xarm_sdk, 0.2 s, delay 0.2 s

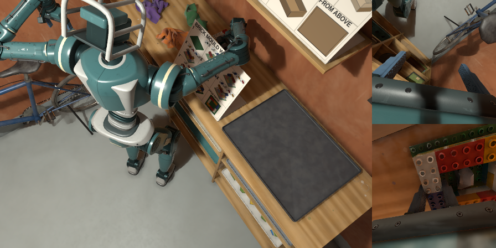R 564 -340 51, 0 1 -100, 59 81 1, 31. L 200 423 278, 0 0 -100, 0 100 0, 110. Base. Camera -482 -511 1320, 39 17 -91, 39 -92 0
right.set_servo_cartesian([563.9, -340.3, 51.4, 179.6, -0.3, 143.8])
right.set_gripper_position(242)
left.set_servo_cartesian([199.8, 423.1, 277.5, 180.0, 0.2, 180.0])
left.set_gripper_position(850)
base.move(0.0, 0.0, 0.0)

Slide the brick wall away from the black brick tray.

right.set_servo_cartesian([564.2, -340.1, 51.4, 179.6, -0.3, 143.9])
right.set_gripper_position(174)
left.set_servo_cartesian([200.2, 423.5, 277.2, 180.0, 0.2, 180.0])
base.move(1.4, 2.5, 0.0)
